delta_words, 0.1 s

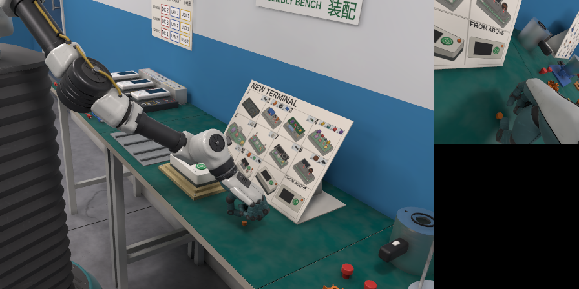R 105 610 903, 0 100 0, 96 0 -28, 12, tips 17 28 106, 18 66 108, 7 44 74, -10 40 66, -21 39 59. Base. Camera 625, 2 41 91, 100 -5 0

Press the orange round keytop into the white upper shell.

R down 1 tipaway 0 close 1t500500500i499499500m500500500r500500500l500500500 B500500500
